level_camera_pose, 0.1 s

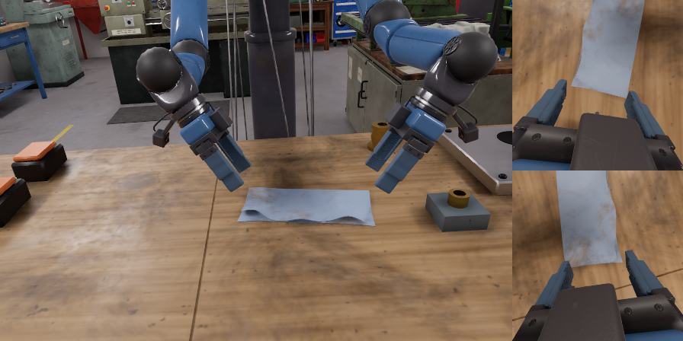R -54 331 638, 53 83 -16, -11 -12 -99, 82. L 194 330 609, -55 83 -5, 10 12 99, 91. Camera 402, -3 46 89, 100 6 0
R487583410553583484489488401082 L549582402445583495510512599091

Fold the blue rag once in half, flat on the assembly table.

R483576411554583484489488401094 L552576403445583496510512599094
